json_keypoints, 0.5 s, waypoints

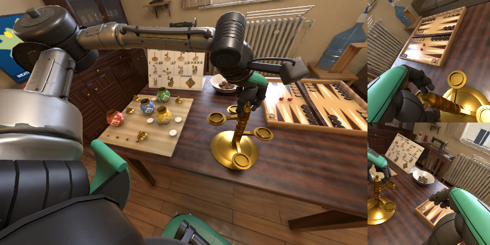R 511 -228 347, -10 37 -92, 73 66 19, 96, tips 15 -12 123, 21 106 124, 4 106 125, -13 107 122, -28 104 102. L 476 82 219, -1 0 -100, -94 34 1, 35, tips 15 -22 124, 24 -72 125, 6 -72 126, -10 -40 66, -22 -39 59. Base. Head 35 37. Camera 153 51 476, 52 46 -72, 57 -81 -11
{"right": {"points": [523.1, -272.8, 457.5, 468.9, -266.3, 335.9, 553.8, -190.3, 357.5], "thumb": [15.0, -12.0, 123.1], "index": [21.1, 105.6, 124.2], "middle": [4.0, 106.2, 125.3], "ring": [-12.5, 106.7, 121.6], "little": [-28.1, 104.4, 102.2]}, "left": {"points": [476.7, 82.1, 339.0, 450.1, 91.2, 219.1, 501.4, 72.4, 218.8], "thumb": [15.3, -21.9, 124.3], "index": [24.1, -71.7, 125.2], "middle": [5.9, -71.5, 125.7], "ring": [-9.6, -39.8, 65.7], "little": [-21.5, -38.9, 59.5]}, "base": [0.0, 0.0, 0.000], "head": [0.619, 0.647]}

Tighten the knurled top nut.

{"right": {"points": [523.4, -273.1, 457.2, 469.3, -266.6, 335.7, 554.2, -190.6, 357.2], "thumb": [14.9, -11.9, 123.1]}, "left": {"points": [477.4, 82.0, 339.2, 457.8, 62.8, 219.2, 496.9, 101.0, 219.1], "thumb": [15.2, -22.1, 124.3], "index": [24.1, -71.6, 125.1], "middle": [5.9, -71.6, 125.7], "little": [-21.4, -38.9, 59.5]}, "base": [0.0, -0.1, 0.000]}
